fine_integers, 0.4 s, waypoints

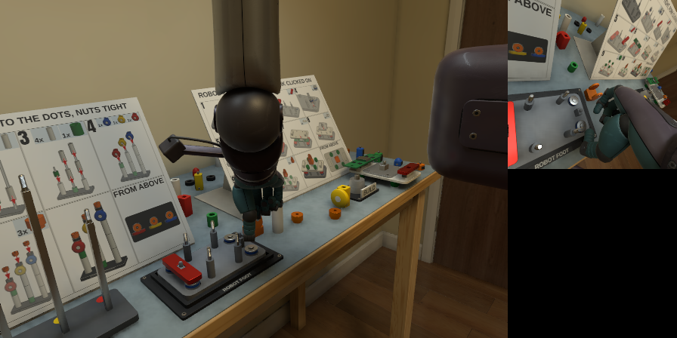R 433 69 55, 0 0 -100, 70 -71 0, 17, tips 17 25 107, 17 69 107, 6 43 74, -10 40 65, -21 39 59. Base. Camera 54 396 329, 71 -63 -31, -68 -73 -6
43282,6919,5523,29020,11960,22,1668,1726,2459,10677,1712,6924,10732,645,4328,7445,-1012,4033,6511,-2133,3871,5921,0,0,0

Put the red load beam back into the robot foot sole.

43252,6878,5790,29022,11956,-14,1656,1694,2413,10670,1764,6943,10797,646,4330,7458,-1014,4038,6625,-2119,3885,5992,7,-6,0
